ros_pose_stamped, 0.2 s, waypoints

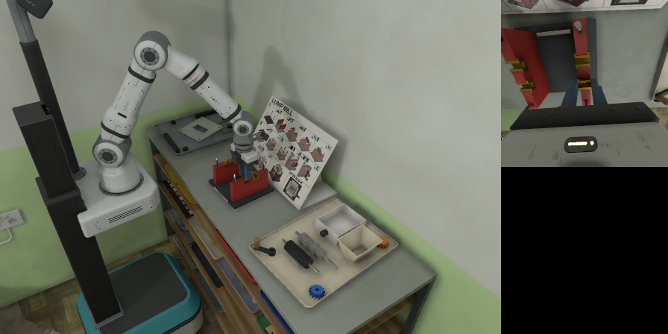R 451 -261 116, 2 1 -100, 1 -100 -1, 25. Base. Camera -183 -1237 1018, 45 66 -60, 83 -56 0
pose: {position: {x: 0.4507, y: -0.2608, z: 0.1156}, orientation: {x: -1.000, y: -0.005, z: -0.009, w: 0.006}}
gripper: {position: 0.0253}
base: {forward: 0.0000, left: 0.0000, turn_left: 0.000}

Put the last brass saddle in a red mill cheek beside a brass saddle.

pose: {position: {x: 0.4509, y: -0.2606, z: 0.1074}, orientation: {x: -1.000, y: -0.005, z: -0.003, w: 0.000}}
gripper: {position: 0.0000}
